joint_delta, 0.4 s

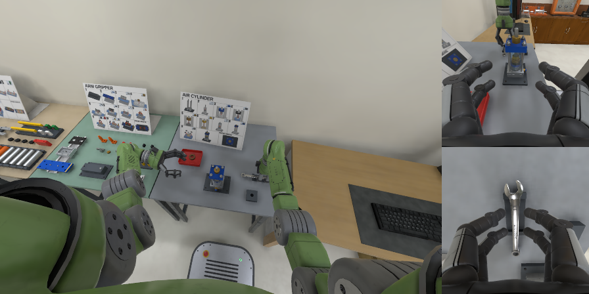R joints -5 -2 46 45 145 109 -30, 523 -154 40, 0 0 -100, -100 0 0, 27, tips 18 -22 147, 18 21 146, -18 21 146, -18 -21 146. L joints 39 19 35 15 134 -165 41, 461 259 160, 0 -97 -26, -100 0 0, 72, tips 18 44 147, 18 -44 147, -18 -43 147, -18 44 146. Torso joints 829. Base. Camera 106 12 846, 58 8 -81, 14 -99 0

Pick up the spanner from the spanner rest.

R500505486497508483508501t500501500i500501500m500501500r500499500 L500500500500500500500499t500500500i500500500m500500500r500500501 B500500500
